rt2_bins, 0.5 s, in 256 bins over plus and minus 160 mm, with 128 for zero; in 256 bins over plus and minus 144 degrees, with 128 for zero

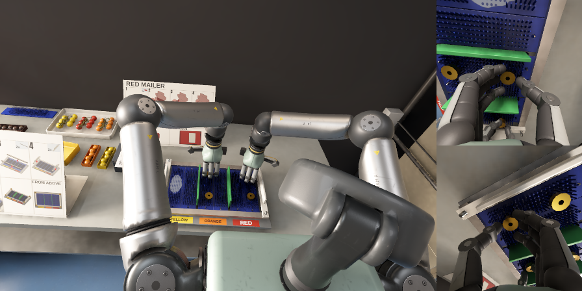R 563 -31 51, 0 0 -100, -94 35 0, 28, tips 0 -22 146, 23 15 145, 0 24 148, -23 14 145. L 571 132 54, -1 0 -100, 100 2 -1, 28, tips 0 21 145, 23 -15 145, 0 -25 148, -23 -14 145. Base. Camera -81 181 806, 73 -8 -68, 0 -99 11

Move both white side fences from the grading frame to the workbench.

0 111 118 163 128 128 114 189 128 126 127 128 133 129 128 125 128 128 133 129 107 167 155 128 129 150 189 128 130 128 128 123 129 128 130 127 128 123 129 128 128 128
